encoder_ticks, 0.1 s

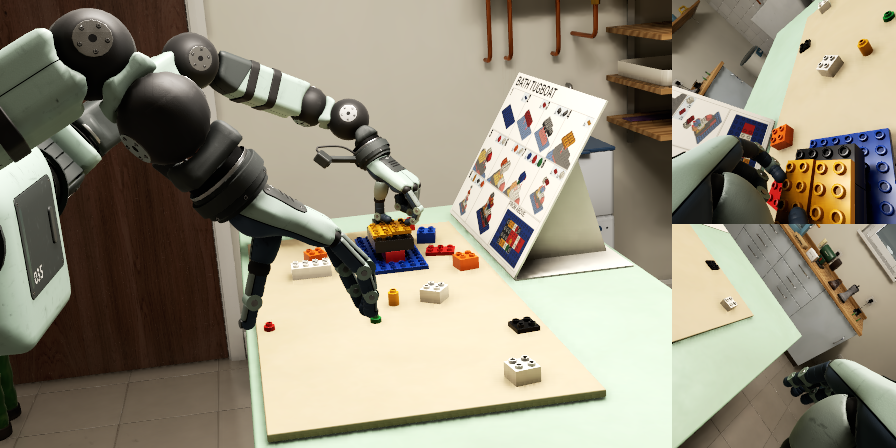R joints 158 69 53 103 77 -15 -68, 463 -372 213, 0 0 -100, 98 21 0, 81, tips 13 -10 103, 18 89 104, 3 89 105, -11 90 102. L joints 128 32 -11 66 -35 -38 -44, 599 374 66, 0 -4 -100, -79 62 -2, 16, tips 14 -19 91, 15 -58 92, 6 -37 53, -8 -36 48. Torso joints 603. Base. Camera 496 -1109 490, 0 96 -27, 100 -2 -8
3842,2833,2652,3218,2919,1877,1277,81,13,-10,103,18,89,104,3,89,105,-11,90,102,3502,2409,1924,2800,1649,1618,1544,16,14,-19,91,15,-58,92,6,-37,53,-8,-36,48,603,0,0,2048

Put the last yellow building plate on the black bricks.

3842,2833,2652,3218,2919,1877,1277,81,13,-10,103,18,89,104,3,89,105,-11,90,102,3506,2408,1919,2808,1649,1622,1542,2,15,-30,87,17,-46,87,6,-37,53,-8,-36,48,603,0,0,2048
